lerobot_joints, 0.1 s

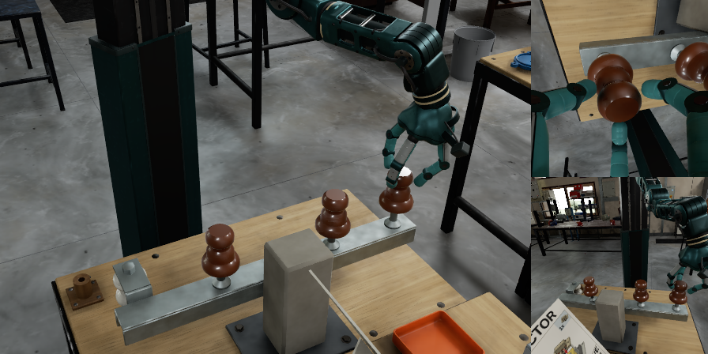R joints 1 49 41 16 -71 139, 631 -8 247, -21 -16 -97, -77 -58 26, 54, tips 0 -36 152, 30 17 153, -30 17 153. Torso joints 823. Base. Camera 1074 -875 878, -55 62 -56, 74 67 1
{"j1.pos": 1.3, "j2.pos": 49.4, "j3.pos": 40.8, "j4.pos": 16.0, "j5.pos": -70.7, "j6.pos": 139.0, "grip.pos": 36, "thumb_x.pos": 0.0, "thumb_y.pos": -36.0, "thumb_z.pos": 152.5, "index_x.pos": 30.3, "index_y.pos": 17.5, "index_z.pos": 152.6, "middle_x.pos": -30.2, "middle_y.pos": 17.4, "middle_z.pos": 152.5, "t1.pos": 823.3, "forward.pos": 0.0, "left.pos": 0.0, "turn_left.pos": 0.0}

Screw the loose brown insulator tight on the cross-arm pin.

{"j1.pos": 1.6, "j2.pos": 50.6, "j3.pos": 38.5, "j4.pos": 23.1, "j5.pos": -79.2, "j6.pos": 111.6, "grip.pos": 38, "thumb_x.pos": 0.0, "thumb_y.pos": -36.4, "thumb_z.pos": 152.4, "index_x.pos": 31.1, "index_y.pos": 17.6, "index_z.pos": 152.6, "middle_x.pos": -31.0, "middle_y.pos": 17.6, "middle_z.pos": 152.5, "t1.pos": 823.3, "forward.pos": 0.1, "left.pos": 0.0, "turn_left.pos": 0.0}
